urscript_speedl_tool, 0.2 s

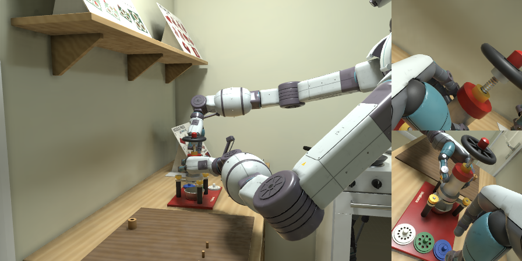R 3 288 1507, 0 100 0, -33 0 -94, 15, tips 22 33 153, 23 83 155, 9 54 93. L -7 308 1309, -13 34 93, 99 0 13, 42, tips 21 -26 153, 33 -88 155, 8 -88 154. Base. Camera 457, 0 12 99, 100 1 0

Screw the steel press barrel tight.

speedl(in_tool([0.000, 0.000, 0.000, 0.00, 0.00, 0.00]), a=5) # right
rq_move(223) # right
set_thumb([0.000, 0.000, 0.000]) # right
set_index([0.000, 0.000, 0.000]) # right
set_middle([0.000, 0.000, 0.000]) # right
speedl(in_tool([-0.006, -0.006, 0.000, -0.64, 0.00, 0.24]), a=5) # left
rq_move(198) # left
set_thumb([0.000, 0.000, 0.000]) # left
set_index([0.000, 0.000, 0.000]) # left
set_middle([0.000, 0.000, 0.000]) # left
set_base([0.000, 0.000, 0.00])
